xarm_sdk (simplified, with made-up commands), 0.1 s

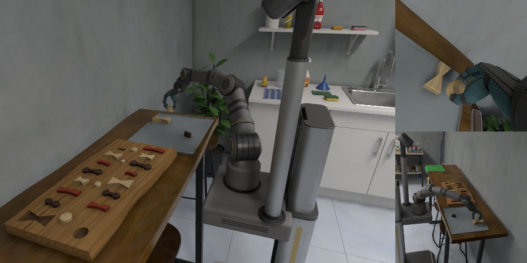R 508 -380 83, 0 1 -100, 97 -23 0, 31, tips 13 18 104, 20 61 105, 5 61 105. Base. Camera -6 864 580, 25 -87 -43, -96 -28 1
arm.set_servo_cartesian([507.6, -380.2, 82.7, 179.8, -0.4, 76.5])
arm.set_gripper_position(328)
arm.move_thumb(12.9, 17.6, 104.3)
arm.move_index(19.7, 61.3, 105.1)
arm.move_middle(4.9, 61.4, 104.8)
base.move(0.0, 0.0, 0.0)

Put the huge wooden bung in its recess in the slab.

arm.set_servo_cartesian([515.8, -307.6, 93.2, 180.0, -1.1, 77.5])
arm.set_gripper_position(171)
arm.move_thumb(14.0, 33.1, 101.0)
arm.move_index(19.0, 53.9, 104.2)
arm.move_middle(4.6, 55.0, 103.0)
base.move(0.0, 0.1, 0.0)
